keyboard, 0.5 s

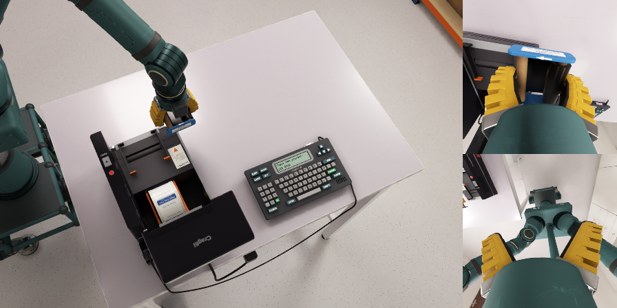R -589 492 312, 0 100 0, -90 0 -43, 87. L -99 905 514, 0 100 0, 89 0 46, 63. Camera 1050, 4 91 41, 100 -5 0

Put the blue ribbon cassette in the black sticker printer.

L> a48 s47 e56 x10
